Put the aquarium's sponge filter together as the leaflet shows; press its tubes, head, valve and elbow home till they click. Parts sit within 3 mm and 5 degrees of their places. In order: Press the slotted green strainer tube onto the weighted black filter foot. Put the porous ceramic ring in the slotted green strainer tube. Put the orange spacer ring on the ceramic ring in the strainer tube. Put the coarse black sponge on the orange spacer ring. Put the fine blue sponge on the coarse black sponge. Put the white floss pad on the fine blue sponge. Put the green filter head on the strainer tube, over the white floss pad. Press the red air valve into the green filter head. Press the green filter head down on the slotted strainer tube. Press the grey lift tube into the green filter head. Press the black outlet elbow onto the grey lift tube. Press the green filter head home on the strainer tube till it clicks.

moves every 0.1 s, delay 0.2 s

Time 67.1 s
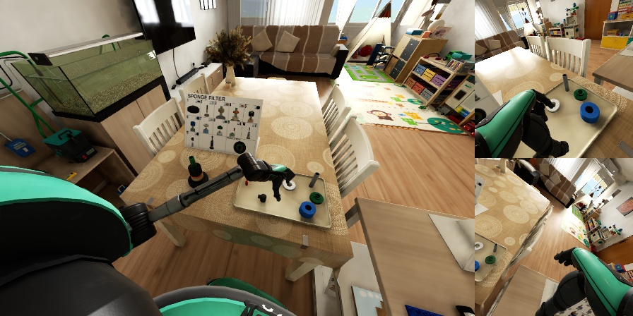C545 R621533291500600500539500592096t515488623i521606624m504606625r487607622l472604602e614505185 L542625332532592480443502418049t515497624i514410625m506456574r490460566l479461560e433595288 E523542

L540518487
L535518489
L526515491
L515509494
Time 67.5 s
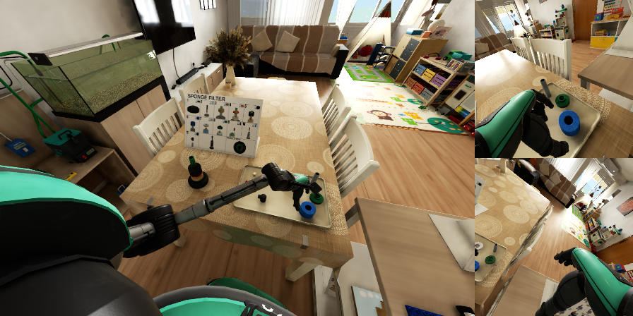C545 R621533291500600500539500592096t515488623i521606624m504606625r487607622l472604602e614505185 L561633325530593477437502422049t515497624i514410625m506456574r490460566l479461560e451597287 E523542

L505504498
hold
L499500500
hold
